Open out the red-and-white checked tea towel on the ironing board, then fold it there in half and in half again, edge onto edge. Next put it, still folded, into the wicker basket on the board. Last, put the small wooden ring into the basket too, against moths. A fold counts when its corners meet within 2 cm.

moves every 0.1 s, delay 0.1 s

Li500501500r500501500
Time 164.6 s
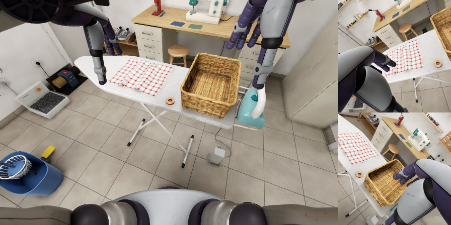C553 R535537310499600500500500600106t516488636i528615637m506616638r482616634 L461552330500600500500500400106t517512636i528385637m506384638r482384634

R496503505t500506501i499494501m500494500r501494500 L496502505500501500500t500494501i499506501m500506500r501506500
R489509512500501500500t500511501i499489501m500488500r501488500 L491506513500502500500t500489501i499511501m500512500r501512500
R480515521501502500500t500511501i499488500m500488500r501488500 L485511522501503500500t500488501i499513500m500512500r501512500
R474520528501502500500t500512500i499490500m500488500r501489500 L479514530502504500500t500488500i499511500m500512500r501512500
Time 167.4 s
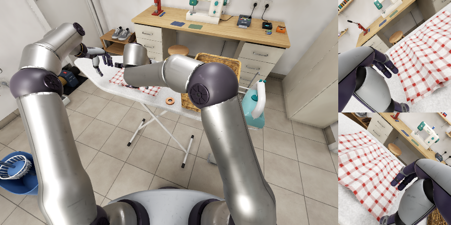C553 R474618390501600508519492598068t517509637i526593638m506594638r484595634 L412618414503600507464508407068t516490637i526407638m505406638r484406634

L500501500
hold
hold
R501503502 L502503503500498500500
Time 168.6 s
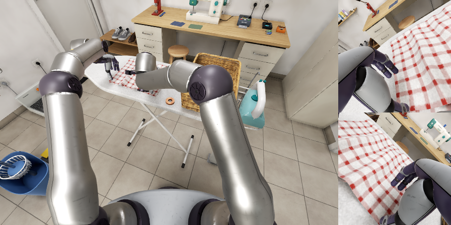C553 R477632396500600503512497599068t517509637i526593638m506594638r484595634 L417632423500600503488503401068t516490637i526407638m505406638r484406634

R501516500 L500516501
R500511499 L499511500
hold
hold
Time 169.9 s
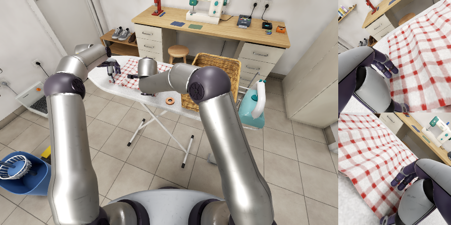C553 R477636396499600503512498599067t516509637i526593638m505594638r484594634 L417637424500600503488503401067t516490637i526407638m506407638r484407634

R500504500 Lt500494500i500504500r500505500
R500503500i500496500m500495500r500495500 L500504501i499505500m500505500r500505500
Ri500495500m500495500r500495500 Lt500494500i499505500m500505500r500505500
Rt501506500i500495500m500495500r500495500 Li500505500m500505500r500505500
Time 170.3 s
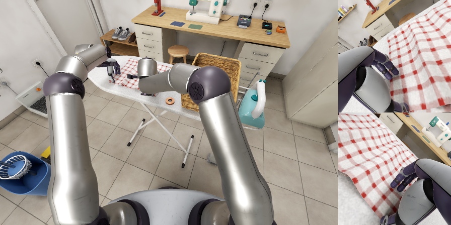C553 R477636396500600503512497599061t516510637i526587638m505589638r485587634 L417637424500600502488502401060t516489637i526413638m506414638r485413634

Rt501501500i499495500m500495500r500495500 Lt500499500i500505500m500505500r500505500
Ri499494500m500495500r500495500 Li500505500m500505500r500505500
Ri499494500m500495500r500494500 Li500504500m500505500r500505500
Ri499494500m500495500r501494500 Li500504500m500505500r500505500
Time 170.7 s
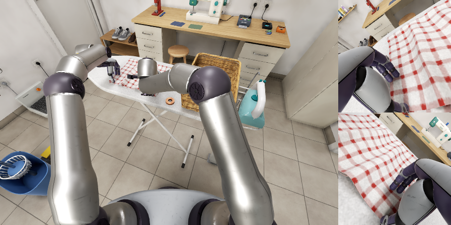C553 R477636396500600503512497599055t516510636i525580638m506584638r486581634 L417637424500600503488503401054t516490636i525419638m506420638r486420634

Ri499494500m500495500r501494500 Li500504500m500504500r500505500
Ri499494500m500495500r501494500 Li500504500m500504500r500505500
Ri499494500m500495500r501494500 Li500504500m500504500r500505500
Ri499494500m500494500r501494500 Li500504500m500504500r500505500
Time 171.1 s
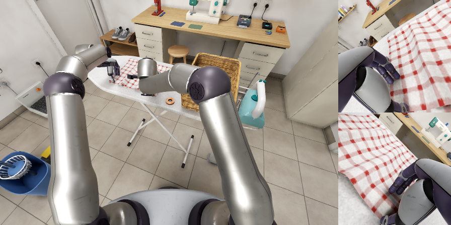C553 R477636396500600503512497599051t516510636i524572638m505581638r486573634 L417637424500600503488503401049t516490636i525424638m506425638r486426634

Ri499494499r501494500 Li500504500m500504500r500505500
Ri499493499m500499499r501494500 Li500504500m500504500r500505500
Rr501494500 Li500504500m500504500r500505500
Ri500496500r501494500 Li500504500m500504500r500505500
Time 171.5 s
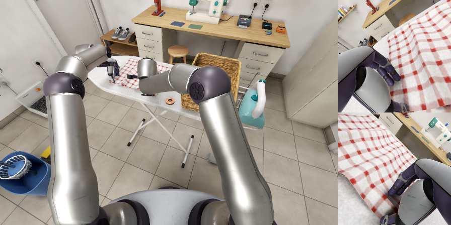C553 R477636396500600503512497599046t516510636i524564637m505580638r487565634 L417637424500600503488503401044t516490636i524429638m506431638r487433634

Ri500497500r501494500 Li500504500m500504500r500505500
Ri500496500m500500501r501494500 Li500504500m500504500r500505500
Ri500496500r501494500 Li500504500m500505500r500505500
Ri500496500r501494500 Li500504500m500505500r500505500
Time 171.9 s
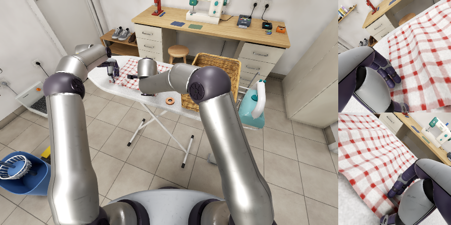C553 R477636396500600503512497599044t516510636i523560638m505581638r488557634 L417637424500600503488503401039t516490636i524434638m505436638r487439634

Ri500496500r500495499 Li500504500m500505500r500505500
R500504500i500495500m500500499 Li500504500m500505500r500506500
Ri500495499 Li500505500m500505500r500505500
Ri499494499 Li500505500m500505500
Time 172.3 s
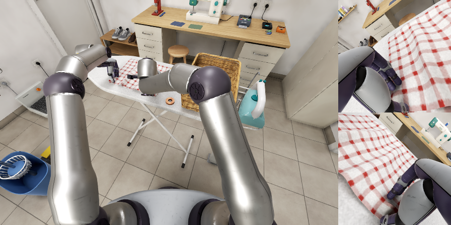C553 R477636396500600504512497599042t516510637i523557639m505580637r488553633 L417637424500600503488503401033t516490636i523439638m505442638r488446634

Rt501522498i499491496m500495499r499510500 Li500505500m500505500
Rt503538493i499483492m500490498 Li500505500m500505500
Rt504548486i498478488m500486496r499506500 Li500505499
Rt504536487i498481490m500487496r500498500 Lt501483500m500502499
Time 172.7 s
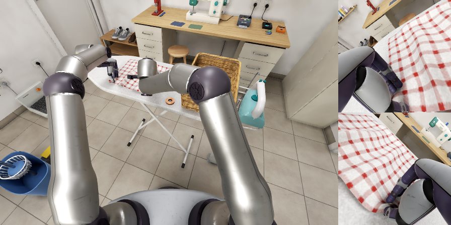C553 R477636396500600503512497599011t517532634i522548635m505571635r487562633 L417637424500600503488503401027t516490636i523445638m506447638r488447634

Rm500491498r500495500 Lt502466495i499512494m500506496
Rt504532488m500494500r501494500 Lt504452488i498519491m500511494
Rt504533487m500495500r501494500 Lt505456484i498521489m500511494
Rt504534486m500495500 Lt504465486
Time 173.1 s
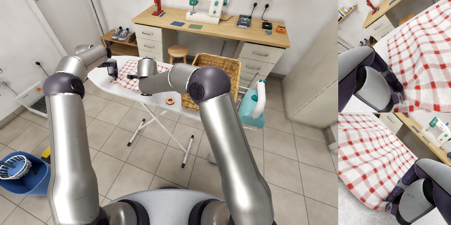C553 R477636396500600503511497599003t517535635i522550636m506560633r488556634 L417637424500600503488503401000t517468635i522453635m506452635r488447634

Rt504535485m500495499 Lt504464485
Rm500496499 Lt504463485
Rt504535484i498478488m500496499 Lt504463484
Rt504535484 Lt504462484
R500501501t504536484 L500502500
R500495501m500497499 L500495500
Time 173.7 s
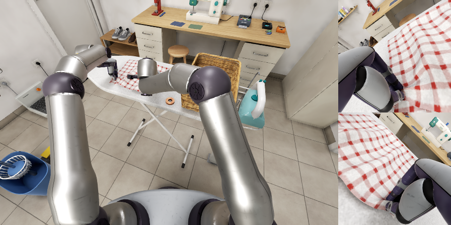C553 R477636396500600503511497599000t517537635i522551637m505556633r488554634 L417637424500600503488503401000t517467636i522452636m505452636r488447634

R500486500501500500500m500496499 L500487499
R500478498503500500500r500499500 L499478498503500500500
R499474497506500499500t505536483m500495498 L499474496506500500500
R498471495509500499500 L498471494508500499500
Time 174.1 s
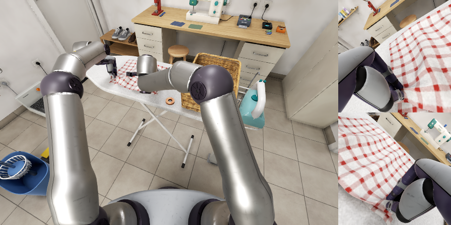C553 R477630396500600506512494599000t516538635i522552637m506556634r488554634 L417630423500600506488506401000t517466636i522451636m505453635r488447634

R498471494510500499500 L498471494510500499500
R498476494508500499500t505535483 L498476495509500499500
R499483496506500499500 L499483496506500499500
R500492498 L499492498503500499500
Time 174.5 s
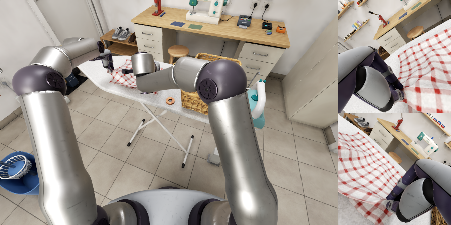C553 R476618394502598519511481598000t516538635i522552637m505557635r488553634 L416619422502598519488519402000t517466636i522451636m505453635r488447634

Lt504463483
L500501500
hold
hold
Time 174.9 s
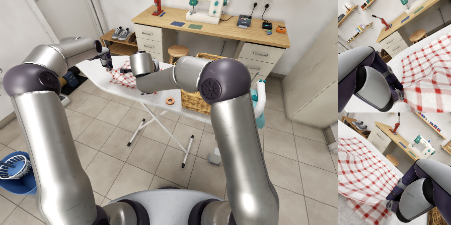C553 R476617394502598520511480597000t516538635i522552637m505556635r488553634 L416618421502598520489521403000t517466636i522451636m505453635r488447634

hold
hold
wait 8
R500489496501500499500 L499488495500501500500
R500476491502501499500 L497475490500502500500
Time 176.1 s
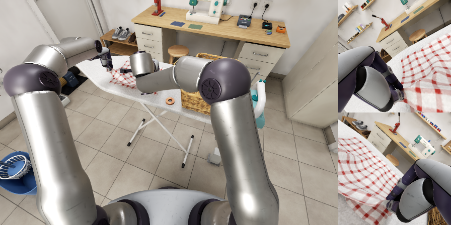C553 R476617394502598520511480597000t516539635i522552637m505557635r488553634 L416618421502598520488520403000t517466636i522451636m506453635r488447634

R500462485504501499500 L496461484502504500500
R500455483504502498500 L495454481502505500500
R500449481504502498500 L494448478503506499500
R500450482503502499500 L494450479503506499500
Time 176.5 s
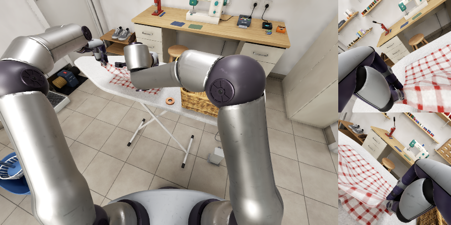C553 R476600387505597526513474596000t516539635i522552637m506557635r488553634 L414600414504597523483523404000t517466636i522451636m506453635r488447634

R500448481504502500500 L494448478505506499500
R500449481504501500500 L494449479506506498500
R499448482505500498500 L495448480507505498500
R499447483507499497500 L496448482508502498500
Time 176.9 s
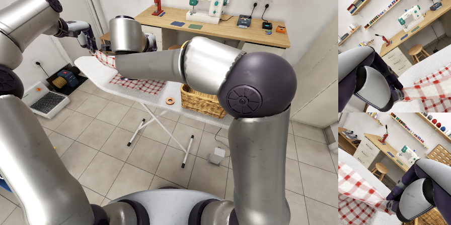C553 R476577380505595531514468594000t516539635i522552637m505556635r488553634 L412578406508595530475531408000t517466636i522451636m506453635r488447634

R498447483509498496500 L496447483510500498500
R498448484509497495500 L496448484511499498500
R497448484509497495500 L496447484511499498500
R497447484509498497500 L497447484511498497500
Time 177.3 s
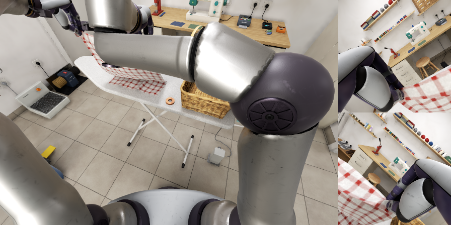C553 R475554373510590543509456589000t516539635i522552637m506556635r488553634 L410554399510589544476545414000t517466636i522451636m506453635r488447634

R497447484510500498500 L496448484512498497500
R497446484510501498500 L496447483512498497500
R498447484509501499500 L496447484512499498500
R498449484509501501500 L496450483512499498500
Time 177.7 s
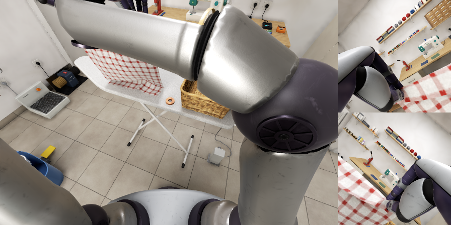C553 R474530366513582555507444582000t516539635i522552637m505556635r488553634 L409531392512580559480560423000t517466636i522451636m505453635r488447634

R495460478508502503500 L493460478510500498500
R492476472506503504500 L491475473506502498500
R490505471502502503500 L489505472499505499500
R491532475498501501500 L489532476492507500500
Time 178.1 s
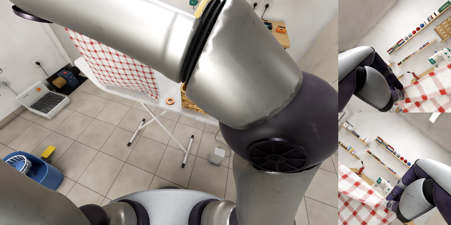C553 R472516356511577563512436576000t516539635i522552637m506556635r488553634 L406516383515572568481569431000t517466636i522451636m506453635r488447634

R495548489496500500500 L494547490488506501500
R501552504495500499500 L501550505488504501500
R508549520493500498500 L508548521489501500500
R511544531493499497500 L511544531490499500500
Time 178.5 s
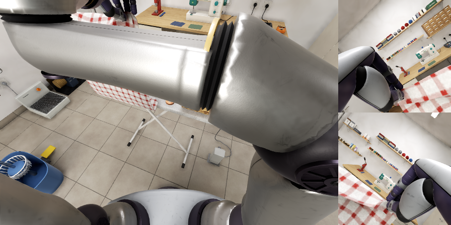C553 R471536354512580559512440579000t516539635i522552637m505556635r488553634 L404536380519582555475558422000t517466636i522451636m506453635r488447634

R513542536493499498500 L514542536491499501500
R513541535493499499500 L514541536492499502500
R513541534493500500500 L514541535493498502500
R513541535493500501500 L514541535494498502500
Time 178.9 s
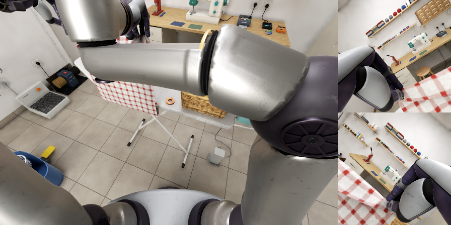C553 R476555368513586550509449585000t516539635i522552637m506556635r488553634 L410555395517588543476546415000t517466636i522451636m506453635r488447634

R513541535493500502500 L514541535495498502500
R514542536494501503500 L514542536495498503500
R513542535494501504500 L513541535495498503500
R514541535494501505500 L514541535496498503500
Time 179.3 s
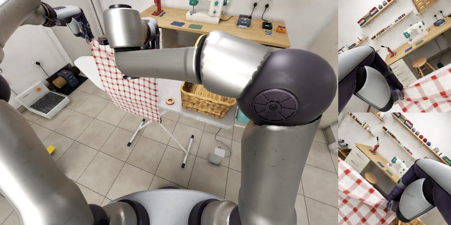C553 R482573383511591541512458590000t516539635i522552637m505556635r488553634 L416573409513592536477538411000t517466636i522451636m506453635r488447634

R514540535494501504500 L515541535497496504500
R514538534495501503500 L514539534497495504500
R513536533496500502500 L514536533497493505500
R512532532496500501500 L514533532497490505500
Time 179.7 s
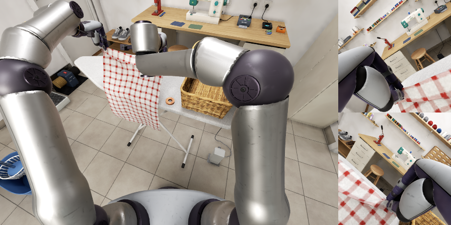C553 R488591398506594533515467593000t516539635i522552637m506556635r488553634 L422591424506595531480531407000t517466636i522451636m506453635r488447634

R512530531497500501500 L514530531498489506500
R512531532497499501500 L513530532500489506500
R512530531 L514530531502490506500
R511530531498499500500 L513531531503490505500
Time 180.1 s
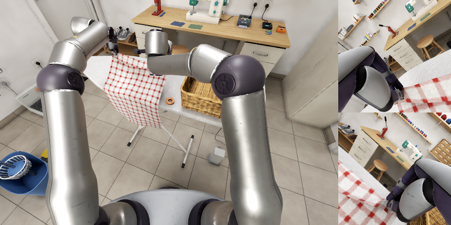C553 R493605411505596527515472595000t516539635i522552637m506556635r488553634 L427605437493596528492528404000t517466636i522451636m506453635r488447634

R512531531499499501500 L513531531505491505500
R512532530499499501500 L512532530506493504500
R509530523 L510530523505495502500
R505529516501499500500 L506530516503497501500
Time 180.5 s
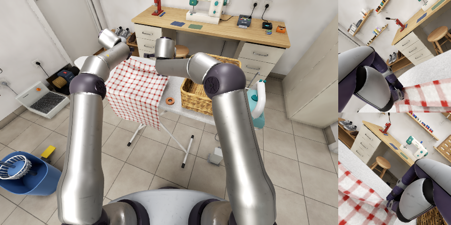C553 R498618424504597525514475596000t516539635i522552637m506556635r488553634 L433619449484593533502533406000t517466636i522451636m506453635r488447634

R503525508501499500500 L502526509
R501524502 L500523504499500500500
R499521498 L498521500497501499500
R499520497500500501500 L498519498497501499500
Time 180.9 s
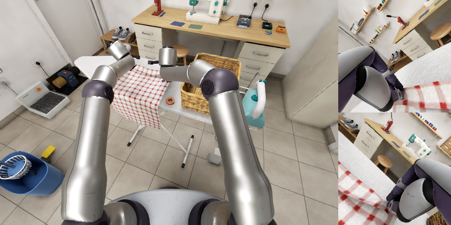C553 R499629427504597525513474596000t516539635i522552637m505556635r488553634 L434630452483593532503533406000t517466636i522451636m505453635r488447634

R498511497 L498512498498501500500
R499504499
hold
hold
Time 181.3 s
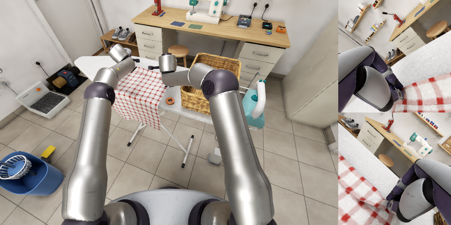C553 R499634426503597525513474596000t516539635i522552637m506556635r488553634 L433634452484594530502531405000t517466636i522451636m506453635r488447634

hold
Rt505533484i498477488
Rt503520492i499491496m500504501r499509501
Rt501496500i501515501m500516503r498523502
